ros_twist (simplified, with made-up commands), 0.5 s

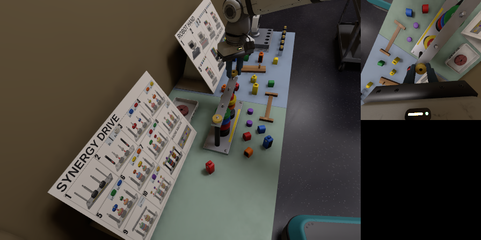R 546 -447 168, 0 1 -100, 91 42 0, 27. Camera 621 206 638, 15 -66 -73, -99 -9 -12

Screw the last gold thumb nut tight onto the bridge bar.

twist: {linear: {x: 0.000, y: 0.000, z: -0.018}, angular: {x: -0.01, y: -0.01, z: -1.08}}
gripper: {position: 0.000}
